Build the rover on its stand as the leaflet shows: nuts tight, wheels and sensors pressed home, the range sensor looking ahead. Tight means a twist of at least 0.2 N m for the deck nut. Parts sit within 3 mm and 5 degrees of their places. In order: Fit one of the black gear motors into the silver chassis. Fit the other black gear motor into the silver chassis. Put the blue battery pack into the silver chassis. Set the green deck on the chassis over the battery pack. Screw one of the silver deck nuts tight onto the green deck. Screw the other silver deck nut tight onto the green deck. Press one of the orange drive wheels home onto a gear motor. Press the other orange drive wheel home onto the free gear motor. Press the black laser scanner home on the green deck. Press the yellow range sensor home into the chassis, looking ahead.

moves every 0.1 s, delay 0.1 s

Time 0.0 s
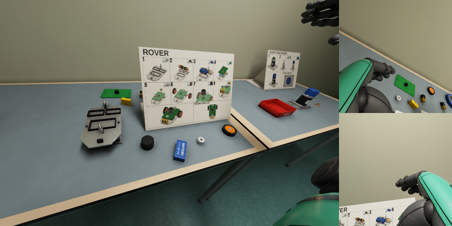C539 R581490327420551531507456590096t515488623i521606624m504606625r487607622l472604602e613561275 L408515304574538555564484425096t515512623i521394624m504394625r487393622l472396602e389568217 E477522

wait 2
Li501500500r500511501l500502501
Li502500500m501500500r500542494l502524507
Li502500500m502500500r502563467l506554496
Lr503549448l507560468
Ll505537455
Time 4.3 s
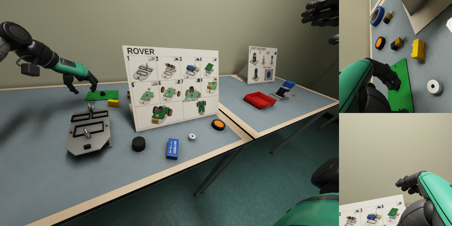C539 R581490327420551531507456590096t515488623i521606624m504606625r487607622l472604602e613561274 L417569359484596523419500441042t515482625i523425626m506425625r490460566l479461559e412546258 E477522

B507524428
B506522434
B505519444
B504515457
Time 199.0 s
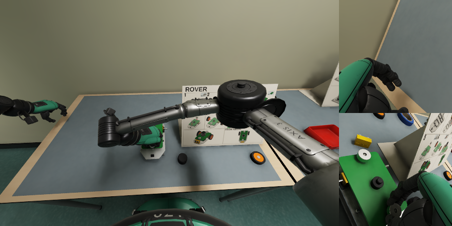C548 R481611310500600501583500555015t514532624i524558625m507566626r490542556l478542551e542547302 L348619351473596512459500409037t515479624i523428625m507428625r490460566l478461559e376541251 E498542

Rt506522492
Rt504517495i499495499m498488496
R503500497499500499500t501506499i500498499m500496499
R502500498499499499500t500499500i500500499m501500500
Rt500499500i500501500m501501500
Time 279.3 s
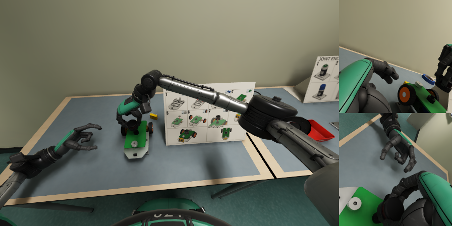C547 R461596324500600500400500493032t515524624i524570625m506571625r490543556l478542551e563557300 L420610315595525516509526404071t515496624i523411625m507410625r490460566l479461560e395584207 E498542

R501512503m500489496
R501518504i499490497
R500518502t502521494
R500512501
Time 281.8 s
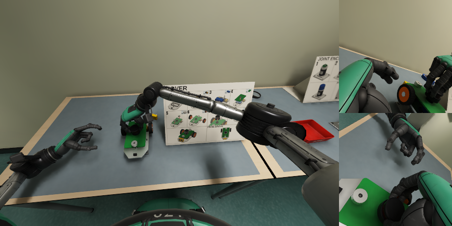C547 R461607326499600501400499493032t515523624i524569625m506571625r490543556l478542551e562562299 L420610315595526516509526404071t515496624i523411625m507410625r490460566l479461560e395584207 E498542

hold
R501510501
R501505501
R501501501
R501497501 L499500501
R501495500t503528492i499487497m500487496l501500500
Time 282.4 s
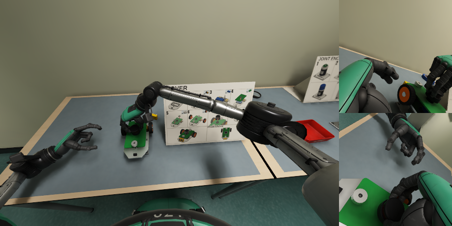C547 R461607326500600501400500493032t515523624i523569625m506571625r490543556l478542551e562561299 L420610315595525516509526404071t515496624i523411625m507410625r490460566l479461560e395584207 E498542

R500495500
hold
Rt502524492i498487496
Rt502521494i498488497m500487496
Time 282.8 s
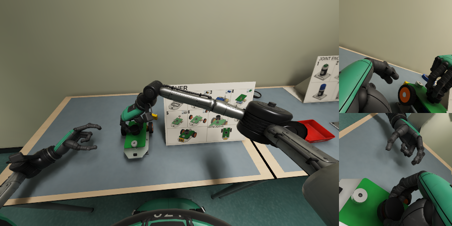C547 R462606325500600500400500493031t515525624i525570625m506572625r490543556l478542551e563561299 L420610315595525516509526404071t515496624i523411625m507410625r490460566l479461560e395584206 E498542

Rt502520494m500488496 Li500499500m500501500
Lt500504500i498495500m499513497
Lt500509500i495489500m498534481
Lt500513499i493487499m499540463
Lt500512498i494490498m501529460
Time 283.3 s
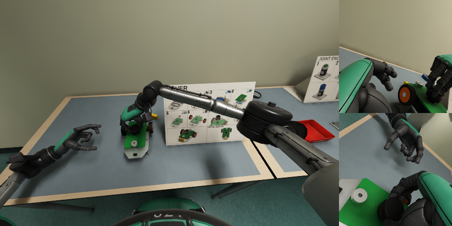C547 R462606325500600500400500493032t515524624i524570625m506571626r490543556l478542551e563561299 L420610314595525516509526404069t515503625i520401626m505437613r490460566l479461560e395584206 E498542

Lm501512473
hold
Lm500501494
Lm500500496
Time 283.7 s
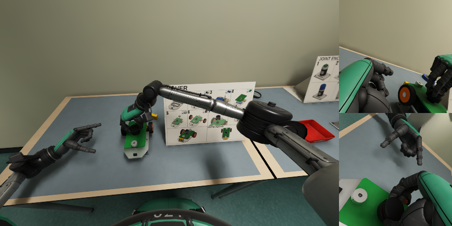C547 R462606325500600500400500493032t515524624i524570625m506571626r490543556l478542551e563561299 L420610315595525516509526404072t515512623i515395624m506457578r490460566l479461560e395584206 E498542

Rt502519495i498490497m500489496 Lt501496501i500501500
R501499500t501508498i499495499m500495498 Lt501487502i500506502
R500500500499500500500t500499500i500501500m500501500 Lt500483501i500511501
R500500500500500500500 Lt500486501i500515501
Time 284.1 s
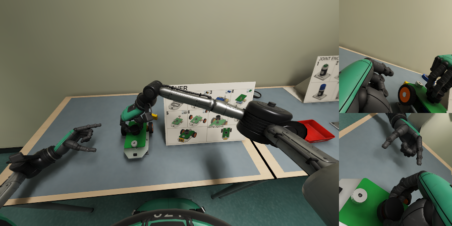C547 R462607325500600500400500493033t515523624i524570625m506571625r490543556l478542551e563561299 L420610315595525516509526404061t515504624i515398625m506457575r490460566l479461560e395584206 E498542

R500500499501500500500t500499500i500502500m500503501 Lt500495500i500511500
Ri500503500m500503500 L503496503503501503500t500495500i500501500
R500500500499500500500t500498500i500504500m500504500 L508491507508502506500t500499500i500502500
R500493500t500491500i500509500m500509500r500498503l501498502 L515484512513503511500
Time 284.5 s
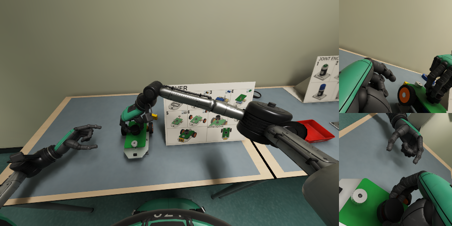C547 R462607325500600501400500493038t515520624i524573625m506574626r490543556l478542551e563561299 L421609315595528516508529404045t515493624i515410626m506457575r490460566l479461560e395584207 E498542

R501484500500500500500t500487500i500510500m500509500r500499503l500499503 L522478517518505516500
R508476499503500502500t500491500r500498506l500498506 L526475521522507519500
R517473497506500504500t500497500r500499505 L528476523523508521500e495502524
R535474496511500509500t500501500i499501500r500500504l500500503 L529480523523510521500e494500528
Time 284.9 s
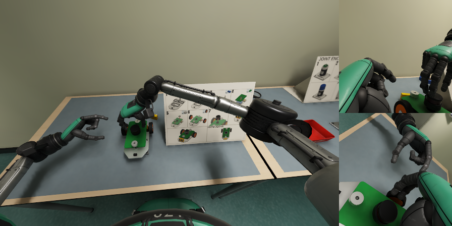C547 R463600325498600503400498493059t515509625i524583625m506583626r490541562l478540556e564559299 L430601323588544518491553416044t515494625i515412626m506457575r490460566l479461560e396586212 E498542

R553478493516500513500r500500502l501500502 L530485523522511522500
R566486492515500511500r500500502e578498465 L530490523521512522500
R569492491510500505500 L530494523521513523500
R569497493505501500500l500500501 L529497523520515523500
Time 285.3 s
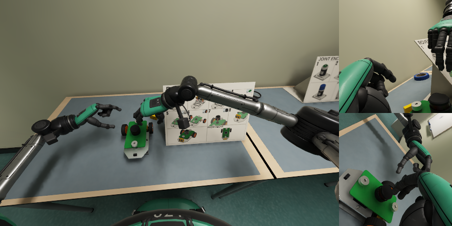C547 R484592323484596523401485491059t515510625i523584625m506584626r490541565l479539559e590559291 L441597333574564521459568439044t515494625i515412626m506457575r490460566l479461560e393586226 E498542

R568503493501501497500r500499501 L528501524518516523500
R566508494500500495500 L528503524516517523500
R564513494500500495500 L530505524515518523500
R553514495500500496500 L530508523515519523500
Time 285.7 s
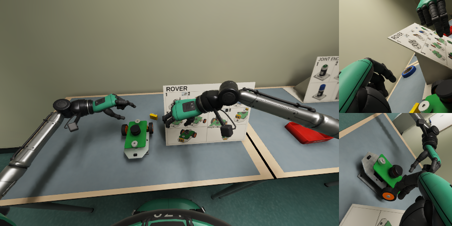C547 R512593320487596526401489491059t515510625i523584625m506584626r490540566l479539559e612554273 L453598343556580524426560470044t515494625i515412626m506457575r490460566l479461560e394585244 E498542

R540512496500500496500 L530511523513519523500
R523508498 L529517524512519524500
L529522524510520524500
L529526523509521523500
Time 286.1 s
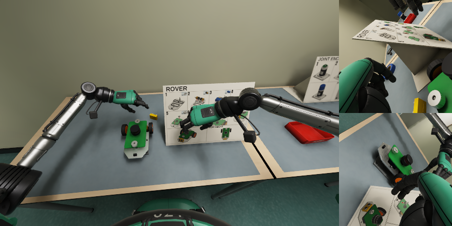C547 R526597319491596527401493492059t515510625i523584625m506584626r490540566l479539559e620549261 L464605353534590527406534504044t515494625i515412626m506457575r490460566l479461560e401581264 E498542

R500500500 L528527522507520522500
L523524518505516519500
L517518513503512514500
L510510507502507508500
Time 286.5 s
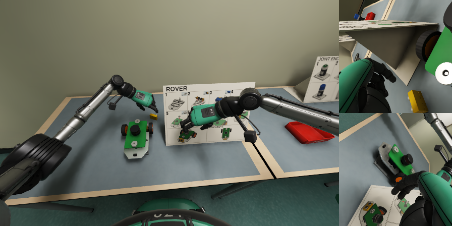C547 R526597319491596526401493492059t515510625i523584625m506584626r490540566l479539559e620549261 L474616361514595528405505531044t515494625i515412626m506457575r490460566l479461560e415575280 E498542

hold
L500500500
hold
L500500500i500501500
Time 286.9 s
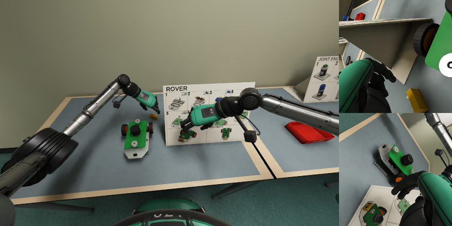C547 R526597319492596526401494492059t515510625i523584625m506584626r490540566l479539559e621549261 L476617363511595529406500535044t515494625i515412626m506457575r490460566l479461560e419574284 E498542

L500507500t500499500
L499516499500501500500t500488500i500512500m500500498r500500499l500500499
L499522500t500498500i500503500m500499500r500500501l500501500
L500524502t500492499i500509499m500500499r500499500l500500499
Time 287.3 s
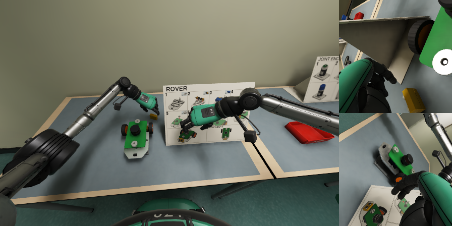C547 R526597319491596526401493492059t515510625i523584625m506584626r490540566l479539559e620549261 L475622363511595529407500536035t515488625i515419626m506457573r490460565l479461559e420575283 E498542

L501522502t500503500i500496500m500500501r500500501l501500500
L501517502
L501510502l500500501
L501504501
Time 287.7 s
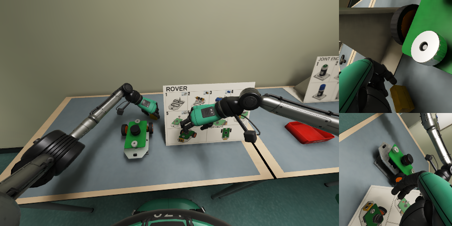C547 R526597319491596526401493492059t515510625i523584625m506584626r490540566l479539559e620549261 L476630363511595528407500536038t515489625i515417626m506457574r490460566l479461559e423576284 E498542

hold
hold
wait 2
L499499500
hold
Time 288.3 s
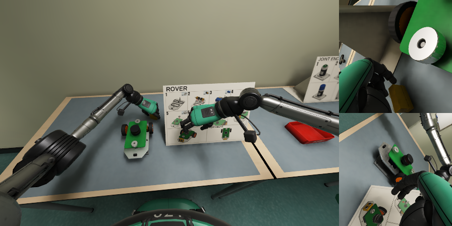C547 R526597319491596526401493492059t515510625i523584625m506584626r490540566l479539559e620549261 L476630364511595529407500536039t515490625i515416626m506457574r490460566l478461560e423576284 E498542

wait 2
L501499501t500496500i500503500
L501500501500501500500t500490500i500509500
Lt500488500i500511500
Lt500490500i500511500
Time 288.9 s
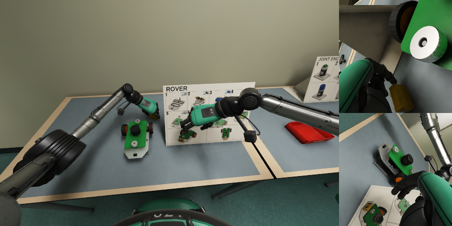C547 R526597319491596526401493492059t515510625i523584625m506584626r490540566l479539559e620549261 L476630364511595529407500536033t515486625i515420626m506457574r490460566l478461560e424576284 E498542

Lt500492498i500510498m500500499r500500499l501500499
Lt502477494i503524493m500500497r500500497l501500497
Lt503463487i505536486
L500498500t504462487i505536487m500500497r500500497l501500497
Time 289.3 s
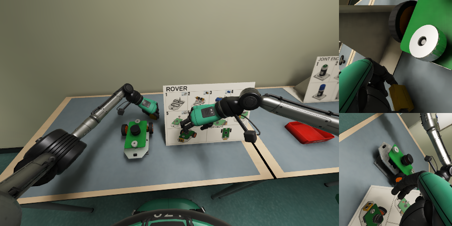C547 R526597319491596526401493492059t515510625i523584625m506584626r490540566l479539559e620549261 L476630364511595529407500537025t515481624i516426625m506457572r490460564l479461558e424576284 E498542

L500490500t504460485i504538485m500500497r500500497
L500479501m501500497r500500497l500500498
L499465503499497500500t504461486m501500497r500500497l500500498
L498453505498495500500t505463487i503537486m500500497r500500497l500500498
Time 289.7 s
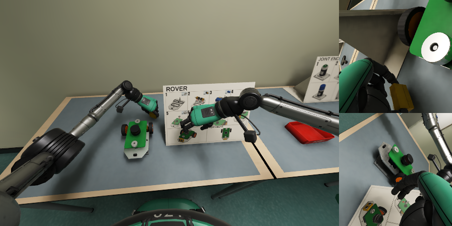C547 R526597319491596526401493492059t515510625i523584625m506584626r490540566l479539559e620549261 L476625364511595529407500537024t514480624i518426625m506457569r490460561l479461555e423575284 E498542

L496442506496492500500t506464488i502536487m500500497r500499497l500499498e489480509
L495436505495490501500t506466489i504533489m500500497l500499498
L494433502494489501500t502469491i505530491m500500497r500499498l500499498
L494433498494488501500t501471492i505528492m500499498r500499499
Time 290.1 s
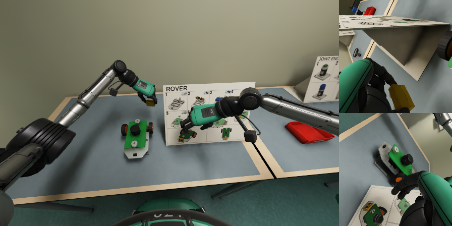C547 R526597319491596526401493492059t515510625i523584625m506584626r490540566l479539559e620549261 L474601366507597525403501525024t517480625i515426625m507456565r490460558l479460552e419568287 E498542

L494433494494487501500t500473492i503527492r500499499l500499499
L494434491494487502500i503526493m500499499r499499499
L494434487493486502500i503526493r499499499
L494435483493486502500t501470491i504529491r500498499
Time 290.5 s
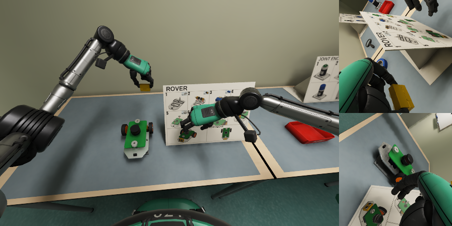C547 R526597319491596526401493492059t515510625i523584625m506584626r490540566l479539559e620549261 L471573364501598517400500506025t516480624i514426625m507455563r490458556l478459551e416559290 E498542

L494437479492485502500
L493439475492484502500i505530491e491472503
Re500496501 L493441471492483502500e490472501
L493442468492482502500e486467497
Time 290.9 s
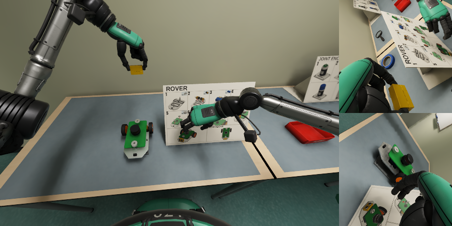C547 R526597319491596526401493492059t515510625i523584625m506584626r490540566l479539559e620549261 L468547354496600507401497484025t515480624i515426625m507455563r490457556l478458551e413548292 E498542

L494445463492479502500t502469491i503531490e481461493
L495449459491477503500t503468490i503532489e476456487
L497457457489475503500e480458486
L500464457487472502500e483459484
